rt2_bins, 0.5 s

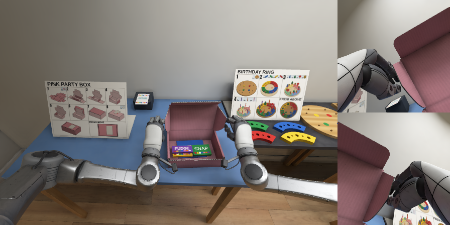R 584 -261 962, 87 10 -48, 49 -17 86, 4, tips 17 40 134, 25 60 136, 7 61 136, -11 61 132. L 578 32 964, 87 -11 -48, -48 -3 -88, 5, tips 17 -40 134, 25 -61 136, 7 -61 136, -11 -61 132. Base. Head 0 41. Camera 138 -1 1427, 75 0 -66, 0 -100 0

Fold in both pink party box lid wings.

0 125 140 128 129 128 126 243 128 128 128 128 128 128 128 128 128 128 128 128 126 116 129 128 126 130 242 128 128 128 128 128 128 128 128 128 128 128 128 128 128 128 128 128
